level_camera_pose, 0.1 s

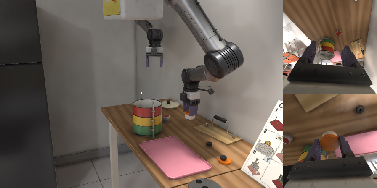R 230 427 1188, 1 100 0, 31 0 -95, 50. L 74 258 1531, -3 99 -14, 98 0 -22, 70. Base. Camera 562, 0 27 96, 100 1 0
R557607547501600500531500405050 L519564633497599486598500478070 B500500500

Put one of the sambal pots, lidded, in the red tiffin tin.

R548599552501600500531499405040 L518564633497599487598500478070
